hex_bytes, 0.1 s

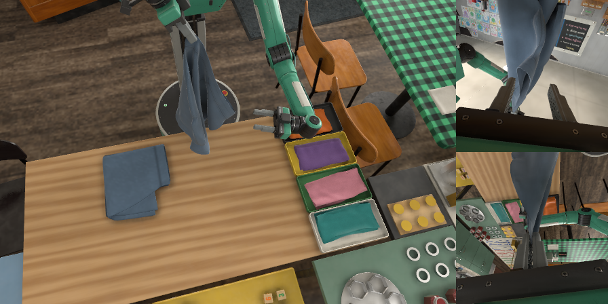R -75 613 601, 46 89 -5, -20 16 96, 3. L 137 971 566, -98 -21 1, -1 0 -100, 52. Base. Camera 1293, 3 91 41, 100 -3 0

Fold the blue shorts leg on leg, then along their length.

800800800800800800FDD8017EA8007E47FE803878800800800
